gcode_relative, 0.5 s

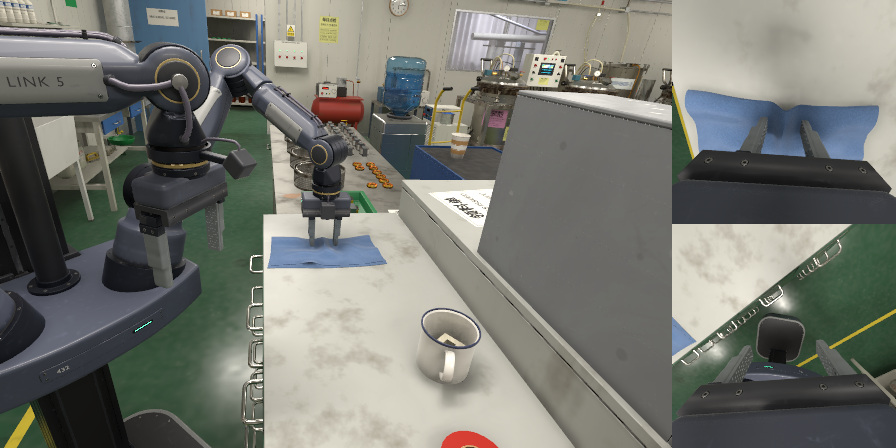R 400 39 187, 0 -1 -100, 26 -96 1, 91. L 316 458 14, 0 0 -100, 72 70 0, 47. Camera 790 -213 456, -50 75 -43, 82 57 6

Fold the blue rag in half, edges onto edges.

T2 G91 G1 X-0.1 Y0.4 Z0.1 A0.2 B0.2 C0.0 S18.7
